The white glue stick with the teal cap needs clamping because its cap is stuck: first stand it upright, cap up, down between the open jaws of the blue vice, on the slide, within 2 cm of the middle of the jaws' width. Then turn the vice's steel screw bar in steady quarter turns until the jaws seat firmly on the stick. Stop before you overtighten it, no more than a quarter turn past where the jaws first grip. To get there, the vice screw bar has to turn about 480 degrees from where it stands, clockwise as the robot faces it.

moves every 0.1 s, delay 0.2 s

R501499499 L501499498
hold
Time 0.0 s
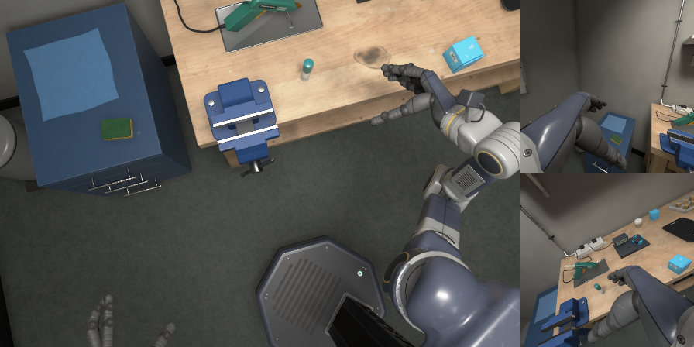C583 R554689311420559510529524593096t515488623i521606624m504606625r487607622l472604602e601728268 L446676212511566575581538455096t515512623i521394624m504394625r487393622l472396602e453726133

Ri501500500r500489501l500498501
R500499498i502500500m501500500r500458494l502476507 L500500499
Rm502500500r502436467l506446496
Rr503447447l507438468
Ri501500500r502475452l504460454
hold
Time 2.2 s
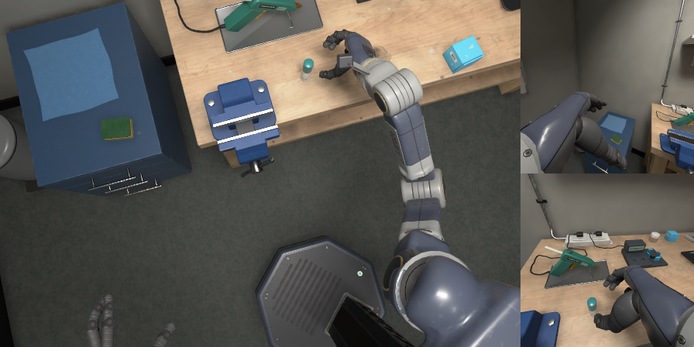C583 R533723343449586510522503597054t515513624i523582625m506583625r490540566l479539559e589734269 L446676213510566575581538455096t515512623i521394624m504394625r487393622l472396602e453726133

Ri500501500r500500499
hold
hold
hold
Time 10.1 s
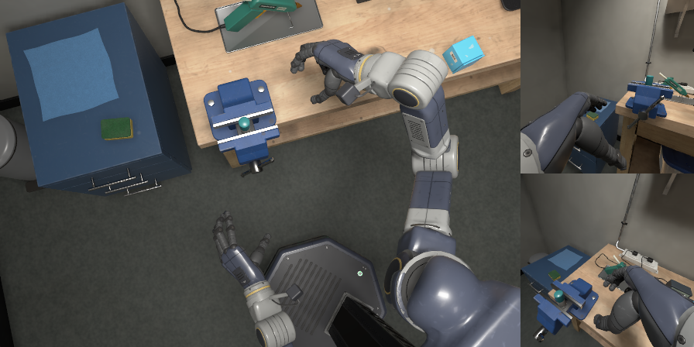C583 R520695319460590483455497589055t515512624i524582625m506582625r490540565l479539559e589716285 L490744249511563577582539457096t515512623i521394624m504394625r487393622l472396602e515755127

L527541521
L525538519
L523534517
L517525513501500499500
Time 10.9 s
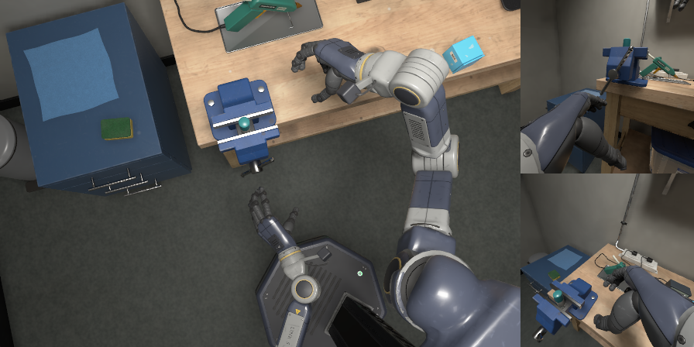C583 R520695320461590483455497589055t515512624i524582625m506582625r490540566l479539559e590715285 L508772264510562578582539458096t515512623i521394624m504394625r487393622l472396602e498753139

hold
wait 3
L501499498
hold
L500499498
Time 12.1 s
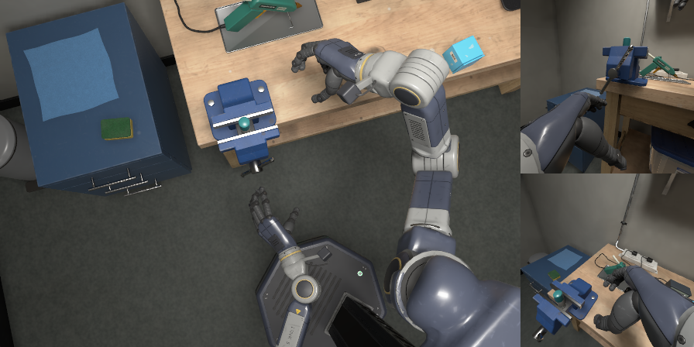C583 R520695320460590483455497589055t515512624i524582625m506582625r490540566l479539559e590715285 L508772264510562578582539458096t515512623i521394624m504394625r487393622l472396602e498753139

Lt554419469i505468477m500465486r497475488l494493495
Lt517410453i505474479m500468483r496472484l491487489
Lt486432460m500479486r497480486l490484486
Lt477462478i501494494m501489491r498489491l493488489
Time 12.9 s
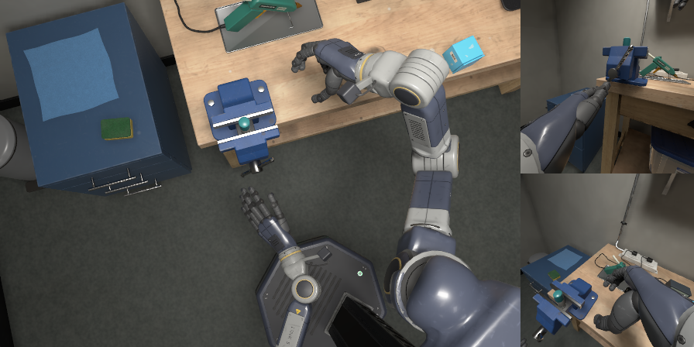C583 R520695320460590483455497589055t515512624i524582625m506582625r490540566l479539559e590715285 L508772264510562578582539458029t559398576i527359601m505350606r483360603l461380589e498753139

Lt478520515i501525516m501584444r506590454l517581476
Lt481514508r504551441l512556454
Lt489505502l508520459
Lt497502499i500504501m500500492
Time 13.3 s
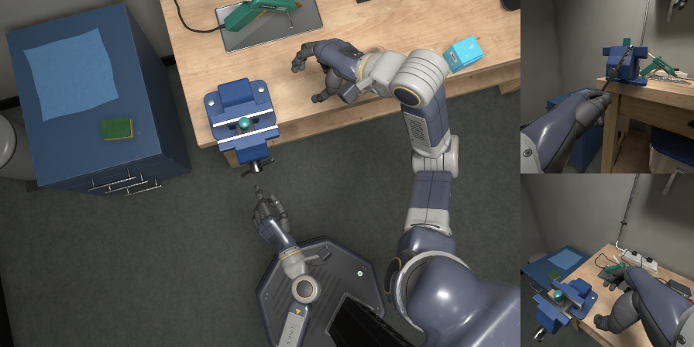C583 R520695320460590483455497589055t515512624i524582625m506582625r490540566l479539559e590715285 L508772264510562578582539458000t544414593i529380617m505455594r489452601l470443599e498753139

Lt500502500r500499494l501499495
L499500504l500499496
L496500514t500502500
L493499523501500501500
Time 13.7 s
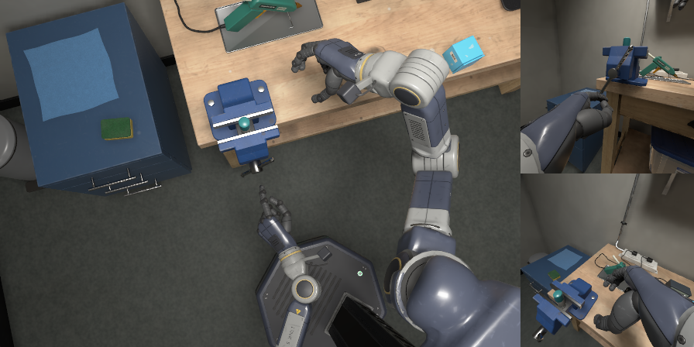C583 R520695320460590483455497589055t515512624i524582625m506582625r490540566l479539559e590715285 L508772264510562578582539458000t533420594i528390621m505460564r490463562l478463558e498753139

L490499528
L488498523
L486497511e490494513
L484495501
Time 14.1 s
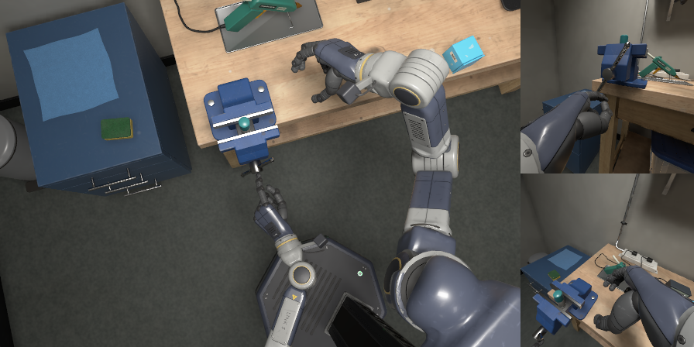C583 R520695320461590483455497589055t515512624i524582625m506582625r490540566l479539559e590715285 L505773274510561578582540458000t533422594i529390621m505460564r490463559l478462555e492750150

L481492496
L479486494
L476479494
L478473495
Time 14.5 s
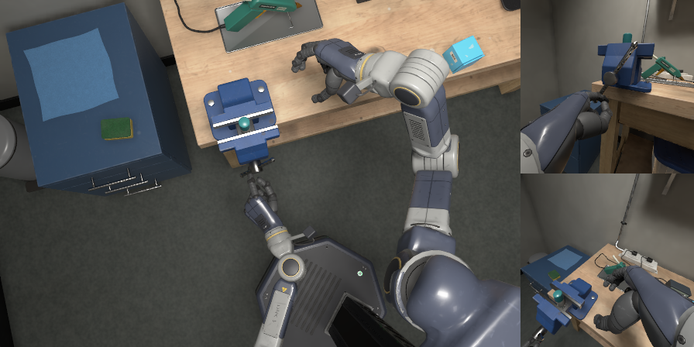C583 R520695319460590483455497589055t515512624i524582625m506582625r490540566l479539559e590715285 L499771276510562578581540458000t533422594i529395623m505460564r490463559l478462555e489748151

L483469496
L490468498
L498472500i501491497
L504476500i502491497e492495508
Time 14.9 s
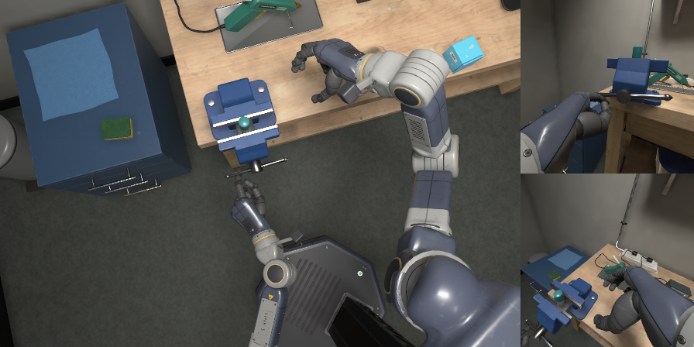C583 R520695319460590483455497589055t515512624i524582625m506582625r490540566l479539559e590715285 L491761275510562578582539458000t533422594i527397624m505460564r490463559l478462555e487749148

L508479500i502491496e492495510
L512479501i503493497
L519478503i504495497
L525480505
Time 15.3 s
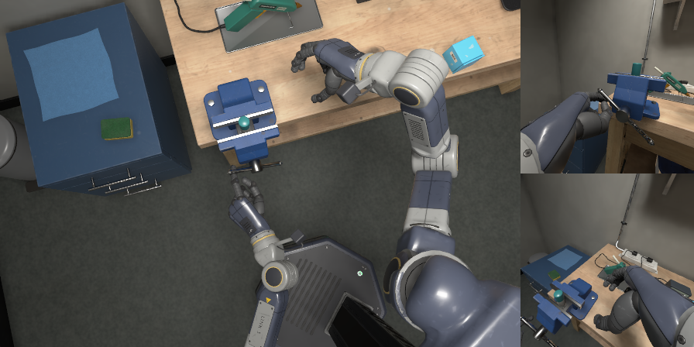C583 R520695320461590483455497589055t515512624i524582625m506582625r490540566l479539559e590715285 L491752275510562578582539459000t533422594i527389621m505460564r490463559l478462555e484747150

L530485506i504498499
L530492506i505498499
L525498506i505499500
L521503505i505502501
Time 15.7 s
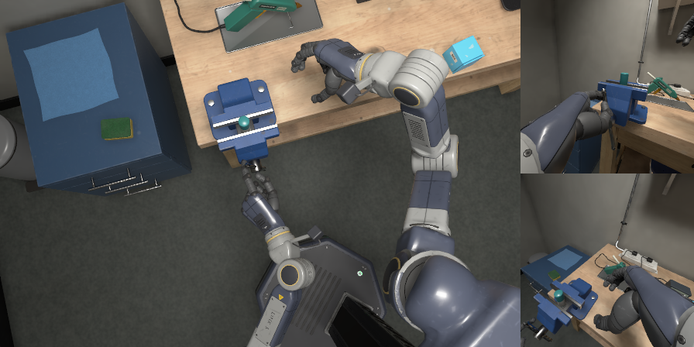C583 R520695319461590483455497589055t515512624i524582625m506582625r490540566l479539559e590715285 L501744277510562578582539459000t533422594i527384618m505460564r490463559l478462555e485745158

L519507504
L520512504i502506502
L521520504i501507503
L519527504i500508504e507498508
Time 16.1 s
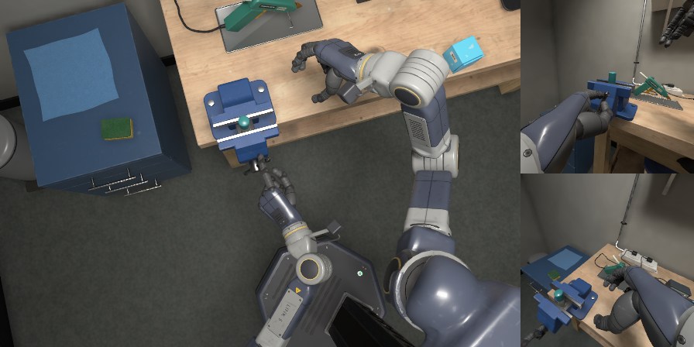C583 R520695319460590483455497589055t515512624i524582625m506582625r490540566l479539559e590715285 L510745280510561579582540459000t533422594i531381617m505460564r490463559l478462555e487743164

L514532503i499509505
L508532501i498510505
L501529498i498510504
L497524497i497511505
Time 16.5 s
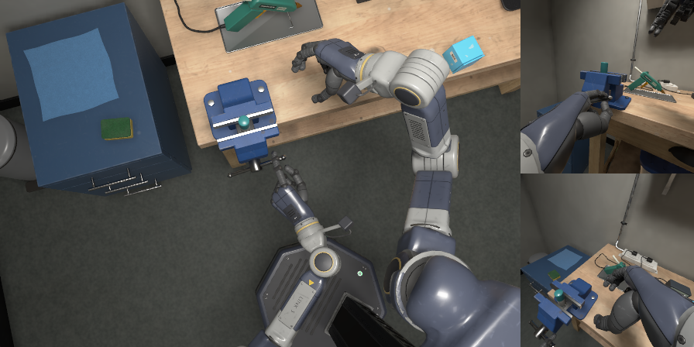C583 R520695319460590483455497589055t515512624i524582625m506582625r490540566l479539559e590715285 L517754282509561579582541459000t533422594i534383618m505460564r490463559l478462555e490743166

L493522496i496512504
R501498498 L488522495i494511504
L482524493i493508503
L475522491499499499500
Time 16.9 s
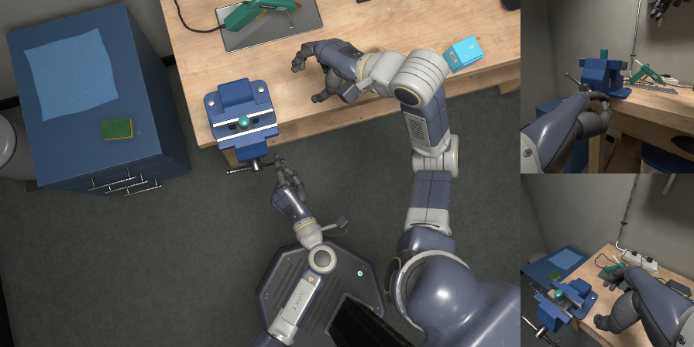C583 R520695320460590483455497589055t515512624i524582625m506582625r490540566l479539559e590715285 L516763282510561579581541459000t533422594i534390621m505460564r490463559l478462555e491744165

L469517491i493504501e492504484
L469510491i495503501e491502486
L472503493i495500500
L477498494i496497499
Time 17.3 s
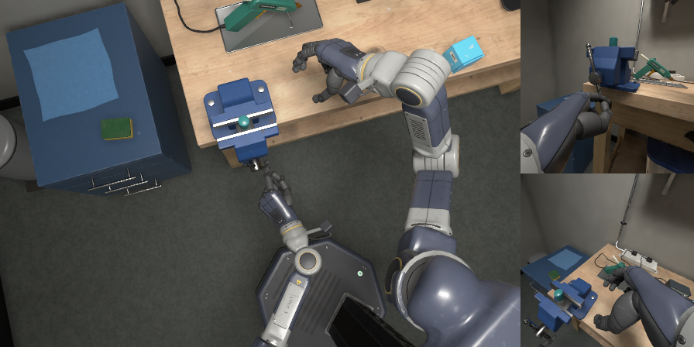C583 R520695319460590483455497589055t515512624i524582625m506582625r490540566l479539559e590715285 L507771280510561579581541458000t533422594i530400625m505460564r490463559l478462555e489746159

L479495494i497494498
L479489494i499493498
L477482494i500491498
L479475495i501489497
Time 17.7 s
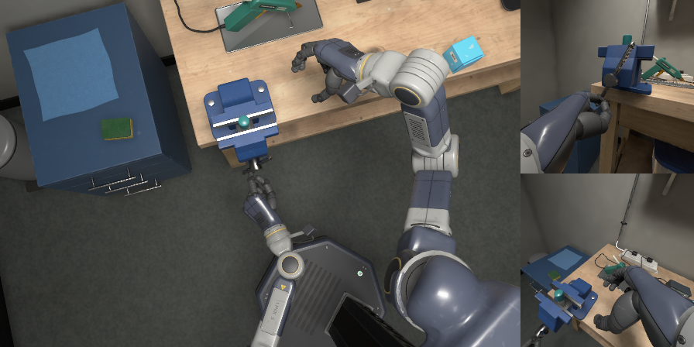C583 R520695320460590483455497589055t515512624i524582625m506582625r490540566l479539559e590715285 L498770278510561578581540458000t533422594i525403625m505460564r490463559l478462555e487747153

L484470496i501487496
L490470498i502486496
L496473499i502485495e491495506
L500481500i503488496
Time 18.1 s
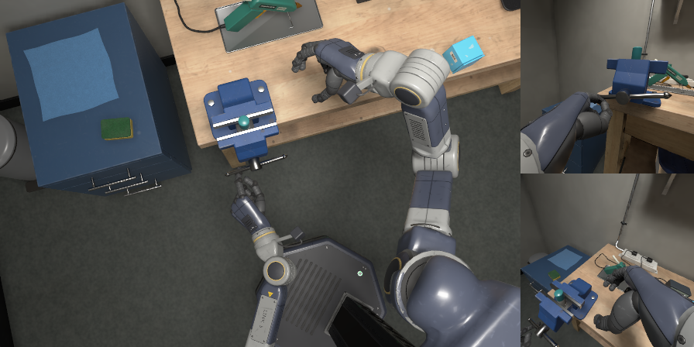C583 R520695319460590483455497589055t515512624i524582625m506582625r490540566l479539559e590715285 L491761276510562578582539458000t533422594i524402625m505460564r490463559l478462555e485747150

Li503489495
R500499498 Li504492496
R500499498 L500499498i504495497
Li504497498
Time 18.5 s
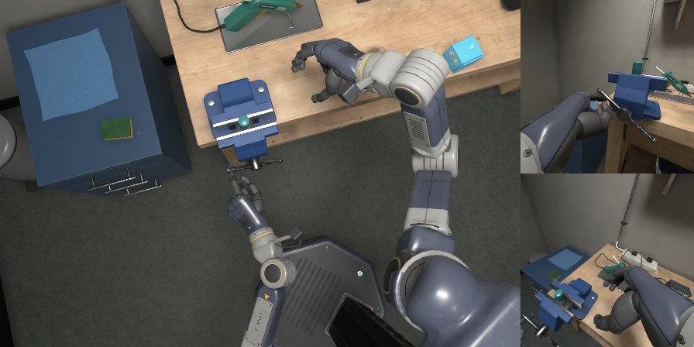C583 R520695320460590483455497589055t515512624i524582625m506582625r490540566l479539559e590715285 L490753276510561578582540459000t533422594i526387620m505460564r490463559l478462555e482746152

Li504500500
Li504502501
L501498499i503503501
L505492500i502504501
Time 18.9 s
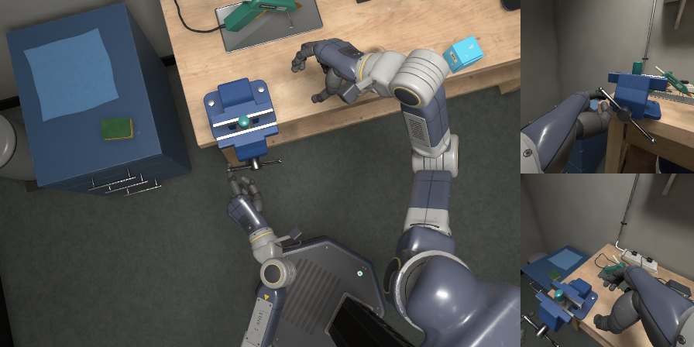C583 R520695320460590483455497589055t515512624i524582625m506582625r490540566l479539559e590715285 L490753276510561578582539459000t533422594i529383618m505460564r490463559l478462555e482746151

L510484501i501504502
L517479502
L523479504i502502501
L529483505i502503501
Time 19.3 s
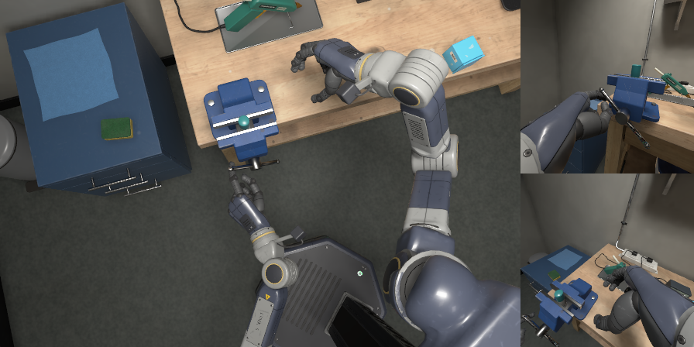C583 R520695320461590483455497589055t515512624i524582625m506582625r490540566l479539559e590715285 L491750277510562578582539459000t533422594i529387619m505460564r490463559l478462555e482745153

L531489506
L529496506i502504501e505493519
L526501505i502504502e505494516
L521504504e506496512
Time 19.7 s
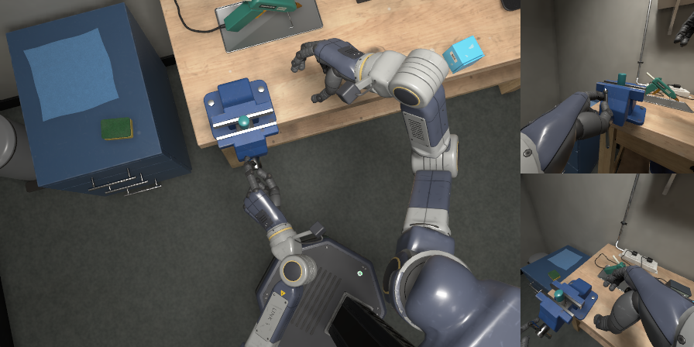C583 R520695320461590483455497589055t515512624i524582625m506582625r490540566l479539559e590715285 L502744279510562578583539459000t533422594i529387620m505460564r490463559l478462555e483743161

L518507503e506498509
L515508502i502506502
L512508501
L508505500
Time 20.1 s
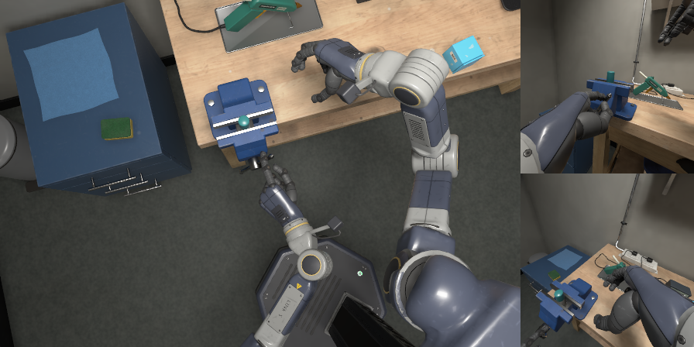C583 R520695320461590483455497589055t515512624i524582625m506582625r490540566l479539559e590715285 L510745282509561578582539459000t533422594i530387620m505460564r490463559l478462555e486741166

Li500509503
L505502499
hold
hold
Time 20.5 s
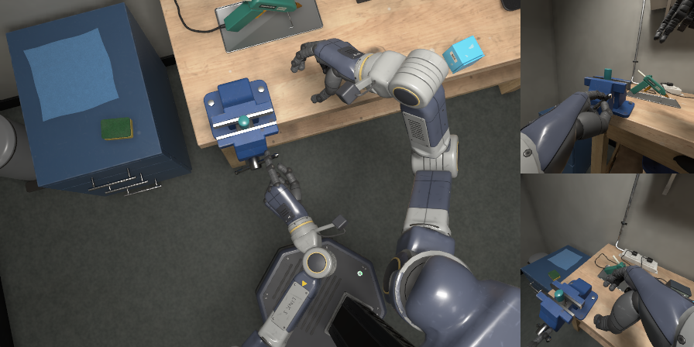C583 R520695319461590483455497589055t515512624i524582625m506582625r490540566l479539559e590715285 L512747283509561579583540460000t533422594i530385619m505460564r490463559l478462555e487741167

L503500497i499510504
L501498495
L498496491i499511504
L497495485i499511504
L499496477i498510504
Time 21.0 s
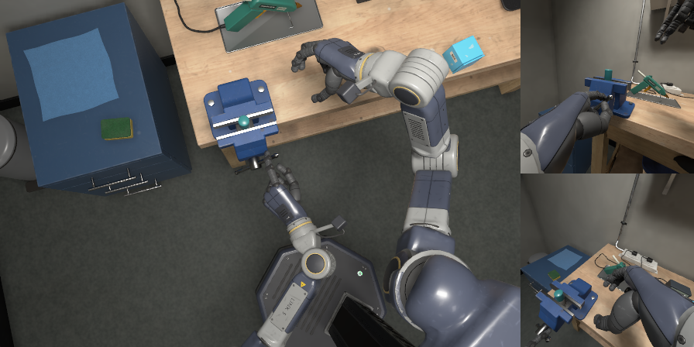C583 R520695320460590483455497589055t515512624i524582625m506582625r490540566l479539559e590715285 L511746282509561578582540459000t533422594i530388620m505460564r490463559l478462555e486741167

L503498471i498509503
R501499498 L505498468i499501501
L507498468i500494498e506511476
L507498474i500492497e505508481
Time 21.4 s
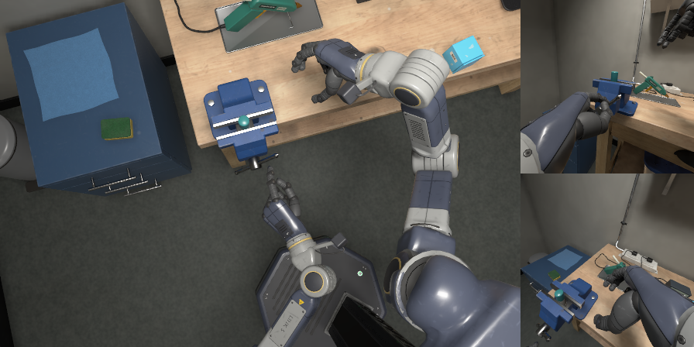C583 R520695319460590483455497589055t515512624i524582625m506582625r490540566l479539559e590715285 L512744272510561578582540459000t533422594i528399624m505460564r490463559l478462555e487745159

L505498482
L503499491
hold
hold
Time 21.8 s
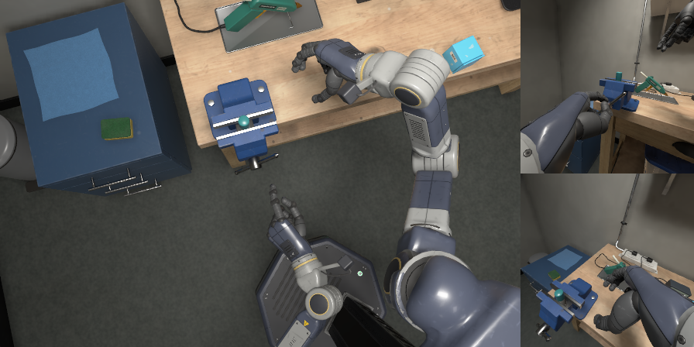C583 R520695319460590483455497589055t515512624i524582625m506582625r490540566l479539559e590715285 L514743262510561578582540459000t533422594i528391621m505460564r490463559l478462555e489749149

hold
hold
hold
hold
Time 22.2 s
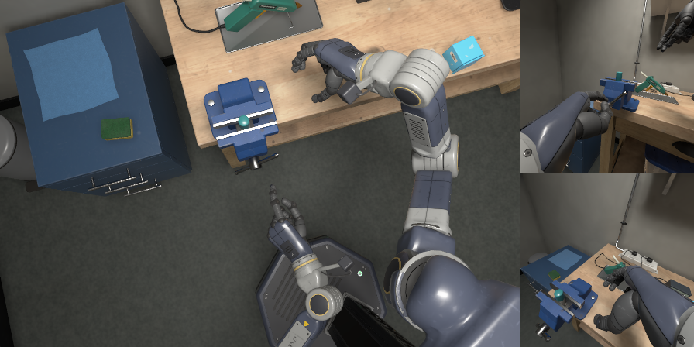C583 R520695320460590483455497589055t515512624i524582625m506582625r490540566l479539559e590715285 L514744262510562578582540459000t533422594i528391621m505460564r490463559l478462555e490749149

hold
hold
hold
hold
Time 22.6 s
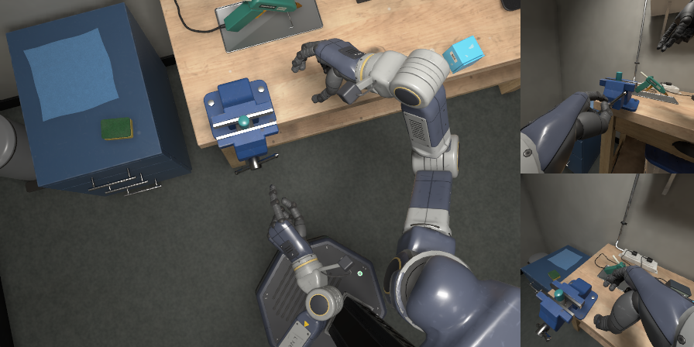C583 R520695319460590483455497589055t515512624i524582625m506582625r490540566l479539559e590715285 L514744262510562578582540459000t533422594i528391621m505460564r490463559l478462555e490749149

done
